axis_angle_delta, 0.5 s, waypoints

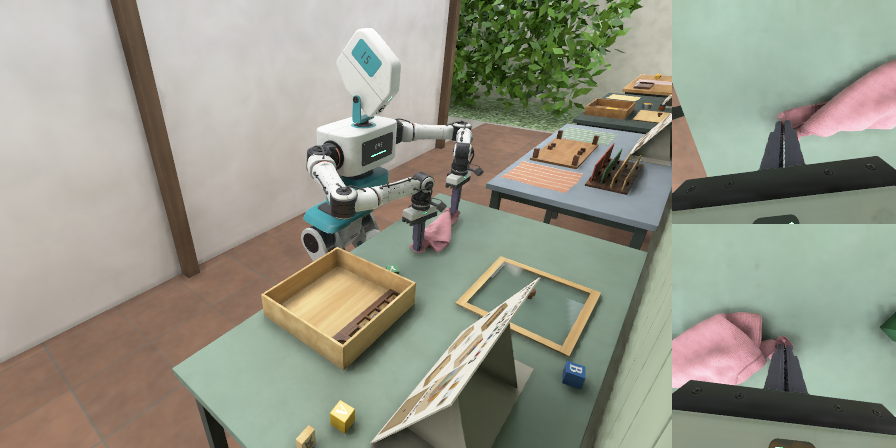R 429 -121 17, 0 0 -100, -24 -97 -1, 3. L 413 190 45, 0 0 -100, 2 -100 0, 4. Base. Camera 1051 -1226 801, -60 64 -48, 74 67 -3

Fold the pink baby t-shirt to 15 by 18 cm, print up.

right position: 0.0 -0.5 3.6; rotation: 0.82 -0.12 0.56 5.7; gripper: 0.2
left position: 0.4 0.3 3.3; rotation: -1.00 -0.08 0.01 5.1; gripper: 0.0
base: 0.0 0.0 0.0
